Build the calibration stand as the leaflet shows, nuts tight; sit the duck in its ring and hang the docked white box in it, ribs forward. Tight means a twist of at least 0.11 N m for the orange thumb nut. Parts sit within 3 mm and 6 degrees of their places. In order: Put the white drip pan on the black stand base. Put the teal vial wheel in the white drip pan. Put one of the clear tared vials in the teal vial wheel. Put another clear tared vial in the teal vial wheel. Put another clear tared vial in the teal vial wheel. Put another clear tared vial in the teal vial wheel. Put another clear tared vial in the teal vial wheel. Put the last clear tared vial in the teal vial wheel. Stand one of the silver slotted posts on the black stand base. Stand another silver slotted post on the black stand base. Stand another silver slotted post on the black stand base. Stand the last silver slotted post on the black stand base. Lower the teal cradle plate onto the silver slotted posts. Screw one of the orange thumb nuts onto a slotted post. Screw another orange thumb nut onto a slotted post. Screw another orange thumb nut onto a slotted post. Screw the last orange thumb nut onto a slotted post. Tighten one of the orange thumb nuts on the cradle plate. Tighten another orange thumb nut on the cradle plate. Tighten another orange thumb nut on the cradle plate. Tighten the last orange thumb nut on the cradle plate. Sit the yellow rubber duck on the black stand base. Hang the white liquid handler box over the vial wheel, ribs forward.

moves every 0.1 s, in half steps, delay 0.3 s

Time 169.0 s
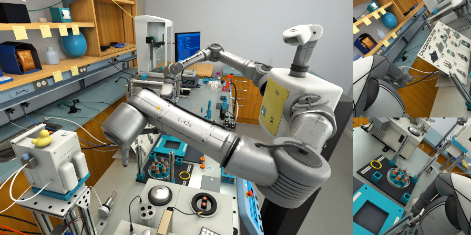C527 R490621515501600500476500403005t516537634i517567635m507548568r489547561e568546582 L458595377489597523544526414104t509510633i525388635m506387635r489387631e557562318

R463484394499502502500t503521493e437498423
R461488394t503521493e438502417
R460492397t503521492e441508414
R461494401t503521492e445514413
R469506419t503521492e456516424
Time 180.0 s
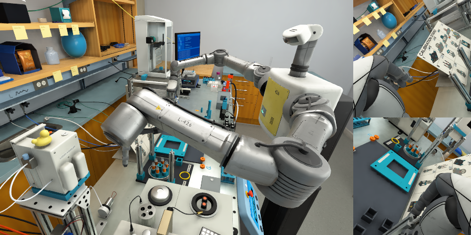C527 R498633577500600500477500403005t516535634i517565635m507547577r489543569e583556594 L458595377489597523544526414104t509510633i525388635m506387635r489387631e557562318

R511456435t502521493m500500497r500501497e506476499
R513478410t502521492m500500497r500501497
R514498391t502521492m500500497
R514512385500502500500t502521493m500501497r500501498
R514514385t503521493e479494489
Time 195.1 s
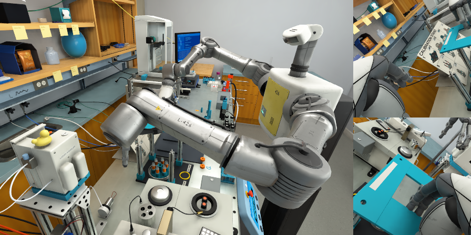C527 R491610470499600498475498403047t513519634i526582635m506582635r489547560e551536561 L458595377489597523544526414104t509510633i525388635m506387635r489387631e557562318

R501520496t503542486e489518490
Rt503542486e495510497
Rt503542486
Rt503542486
R504498501498500500500t503542486
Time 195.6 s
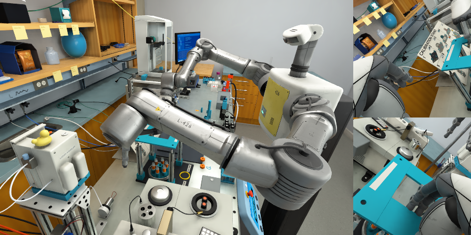C527 R489617457499600497475497403047t513519634i526582635m506582635r489547560e544538550 L458595377489597523544526414104t509510633i525388635m506387635r489387631e557562318

Rt503542486
R502504501500502498500t503542486
R501510504501502498500t503542486
R501512504501502498500t503542486
R502510501t503542486
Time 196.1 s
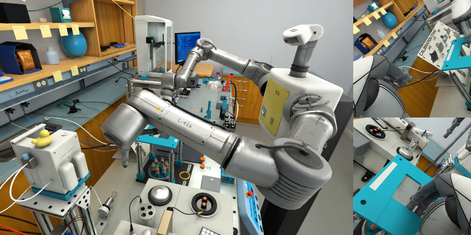C527 R490617457499600496475496403047t513519634i526582635m506582635r489547560e544538550 L458595377489597523544526414104t509510633i525388635m506387635r489387631e557562318

R504512501t503542486
R504512501500500500500t503542486
R503512503t503542486
R503510503t503542486
Rt503542486
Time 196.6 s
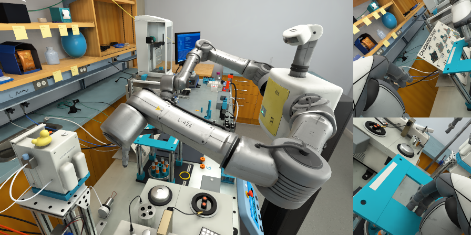C527 R489621457501600498473498404047t513519634i526582635m506582635r489547560e543539549 L458595377489597523544526414104t509510633i525388635m506387635r489387631e557562318

Rt503542486
R502498501t503542486m500478493
Rt503542486
Rt503541486
R504490501t503541486
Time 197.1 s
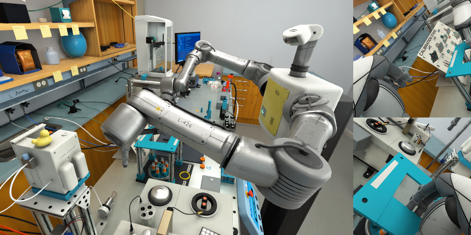C527 R489623457501600498473498404047t513519634i526582635m506582635r489547560e543541549 L458595377489597523544526414104t509510633i525388635m506387635r489387631e557562318

R504484501t503542486
R503478503t503542486
R503478503t503542486
Rt503542486
Rt503542486
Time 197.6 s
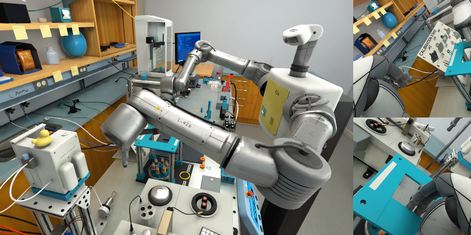C527 R489622457501600498473498404047t513519634i526582635m508582636r489547560e543540549 L458595377489597523544526414104t509510633i525388635m506387635r489387631e557562318

Rt503542486
Rt503542486
Rt503542486
Rt503542486
R505496503t503542486
Rt503542486
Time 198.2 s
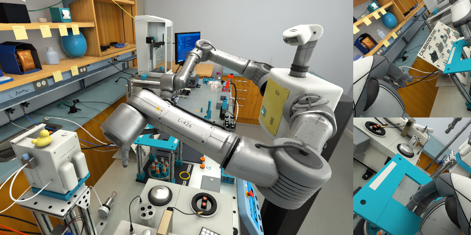C527 R489620457501600498473498404047t513519634i526582635m508582636r489547560e543539550 L458595377489597523544526414104t509510633i525388635m506387635r489387631e557562318

R505496503t503542486
Rt503542486
Rt503542486
Rt503542486
R505500503t503542486
R503504503499502504500t503542486e498494492
R503508505500502506500t503542486e498494492
R505508503t503542486
R505510503t503542486
R504510501t503542486
R504508501t503542486
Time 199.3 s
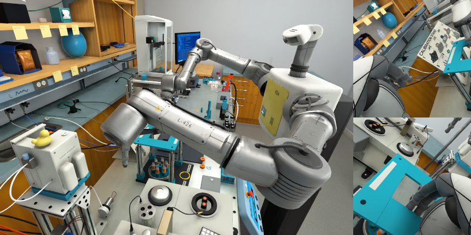C527 R489621458499600498473498404046t513519634i526582635m508582636r489547560e544537549 L458595377489597523544526414104t509510633i525388635m506387635r489387631e557562318

Rt503542486
Rt503542486
Rt503542486
Rt503542486
R502500501t503542486
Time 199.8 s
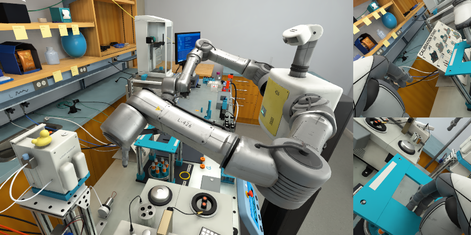C527 R490623457498600498473498404046t513519634i526582635m508582636r489547560e543538549 L458595377489597523544526414104t509510633i525388635m506387635r489387631e557562318

R502504501t503542486
R502506501t503542486
R503506503t504542486
R504506501t504542486
R504508501t504542486
R504506501t504542486
Rt504542486
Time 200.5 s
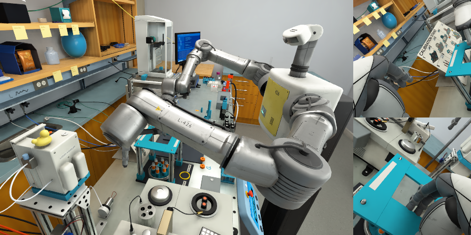C527 R489625458498600498473498404046t513519634i526582635m508582636r489547560e543539549 L458595377489597523544526414104t509510633i525388635m506387635r489387631e557562318

Rt504542486
Rt504542486
Rt504542486
R502498501500502500500t501522495i498488498m499489497
Rt500499500i500499500m500499500
Ri500501500m500501500
hold
Rt500501500i500501500m500501500
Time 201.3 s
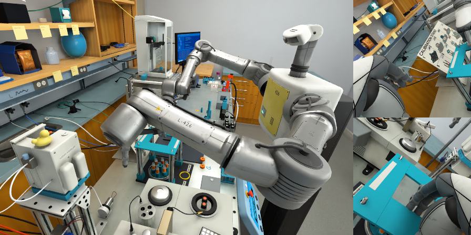C527 R489626457498600498472498404047t513519634i526582635m507582636r489547560e543540548 L458595377489597523544526414104t509510633i525388635m506387635r489387631e557562318

Ri500501500m500501500
Rt499496500i500505500m500505500
Rt499492500i500508500m500508500r500498505
Rt499491500i499510500m500509500
Rt499495500i499505500m499505500r500499506
Rt500499500i500501500m499501500r500499506
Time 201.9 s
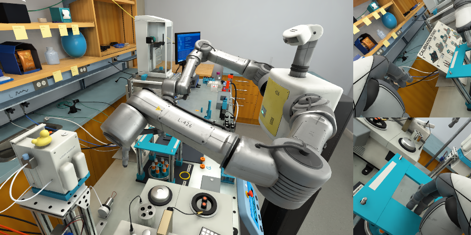C527 R489626457498600498472498404057t513514634i526587636m508588636r489547560e543540548 L458595377489597523544526414104t509510633i525388635m506387635r489387631e557562318

Rt500501500r500499505
R504484501i500499500r500499503
R503460503500502500500r500499502
R503452503
hold
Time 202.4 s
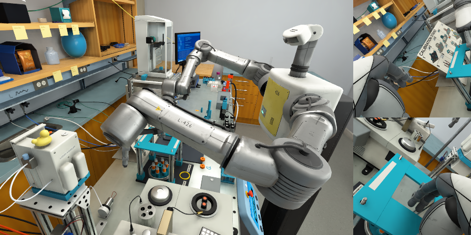C527 R489626457498600498472498404069t512509634i526593636m507594636r489544570e543540548 L458595377489597523544526414104t509510633i525388635m506387635r489387631e557562318

R504492501
hold
hold
hold
R512492538500514500500t500501500i500499500m500498500e519474518
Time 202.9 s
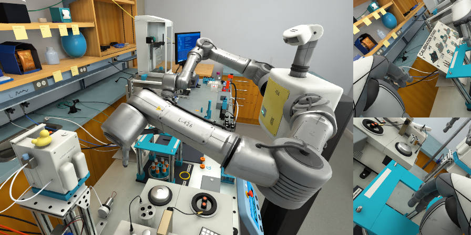C527 R489619457498600498471498404068t512509634i526593636m507594636r489543571e544537549 L459595377489597523544526414104t509510633i525388635m506387635r489387631e557562318

R518490578500528500500t501504500i500495500m500495500
R524500603500536500500t501508500i500492500m500492499
R529518606500536500500t502510500i500490500m500490499
R527528607500536500500t502511500i500490500m500489500
R525532609500536498500t501509500i500495500m500495500
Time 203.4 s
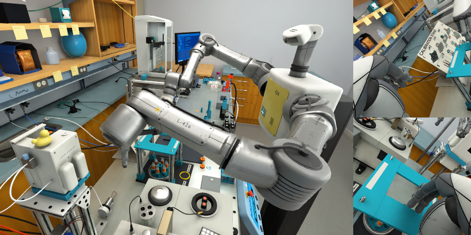C527 R491619467498600499459498409062t512511634i526590636m507590636r489543571e549531554 L458595377489597524544526414104t509510633i525388635m506387635r489387631e557562318

R523536610500536498500t500503500i500495500m500496500
R524540605500536500500t500502500m500497500
R526542603500536500500t500507499i499495499m500495499r500500499
R527540600500536500500t500501500i500499500m500499500r500501500
R529538600500536498500r500501500
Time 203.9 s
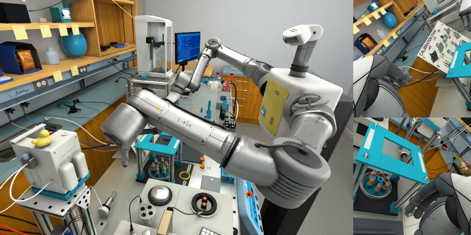C527 R497626495499600499432498427038t514524634i526578636m507578635r489543571e563538575 L458595377489597523544526414104t509510633i525388635m506387635r489387631e557562318

R533538599500536498500r500500501
R535540600500536500500t500499500e566526541
R537542600500534500500
R541540599502534500500
R547540597502536500500
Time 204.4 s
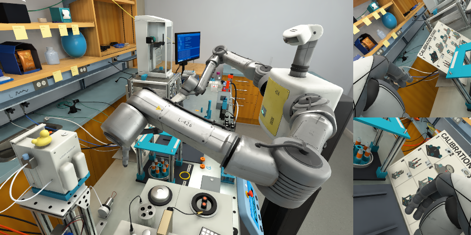C527 R504636521499600499412499452035t514525634i526576636m507576635r489544572e581550592 L458595377489597523544526414104t509510633i525388635m506387635r489387631e557562318

R554538592500536500500
R561536586500536500500
R570534581500536498500
R579530577500536498500
R586530573501536498500
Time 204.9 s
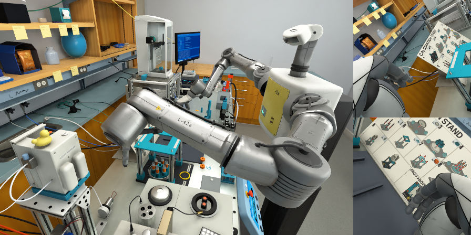C527 R515647546499600500402499482035t514525634i526576636m507576635r489543572e600555600 L458595377489597523544526414104t509510633i525388635m506387635r489387631e557562318

R589532566502536500500
R586536563500534500500
R576540557500532498500
R554542542500526498500
R533540525501518498500
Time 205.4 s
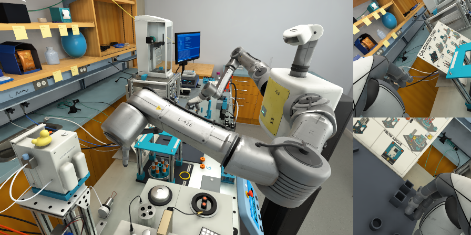C527 R536655565499600500401499515035t514525634i526576636m507576635r489543572e618554603 L459595377489597523544526414104t509510633i525388635m506387635r489387631e556562318

R515528511
hold
R501498498500500500500
hold
hold
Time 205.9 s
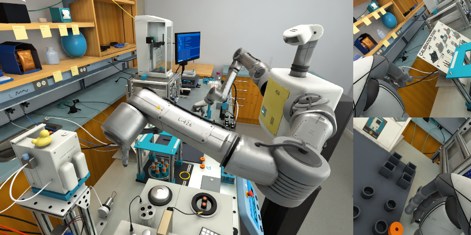C527 R546664573500600500405500531035t514525634i526576636m507576635r489543572e623555604 L458595377489597523544526414104t509510633i525388635m506387635r489387631e556562318

hold
R502500500e502510501
Re509518502
hold
Re513518503
